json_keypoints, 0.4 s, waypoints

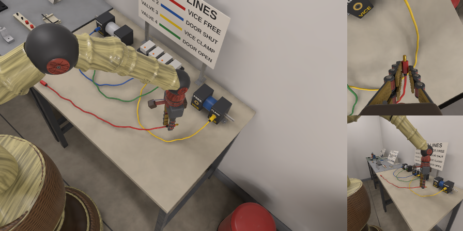R 439 -493 88, -1 0 -100, -85 -52 1, 15. Base. Camera -144 -573 1115, 52 6 -85, 28 -95 10
{"arm": {"points": [439.5, -493.0, 208.2, 453.7, -483.5, 88.2, 423.7, -501.9, 88.3]}, "base": [0.0, 0.0, 0.000]}

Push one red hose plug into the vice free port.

{"arm": {"points": [529.5, -531.1, 192.4, 534.1, -522.8, 72.3, 523.1, -539.5, 72.4]}, "base": [0.1, 0.0, 0.000]}
